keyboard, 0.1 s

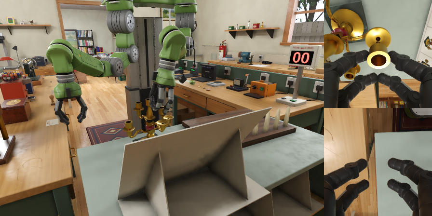R -357 292 721, 0 100 0, 89 0 45, 29, tips 18 -23 147, 18 22 147, -18 22 147, -18 -22 147. L -19 249 703, -22 97 -10, 39 -1 -92, 24, tips 18 20 146, 18 -20 146, -18 -7 142, -18 7 142. Base. Camera 1321, -1 33 94, 100 2 0

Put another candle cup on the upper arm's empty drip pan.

L> f6 x14
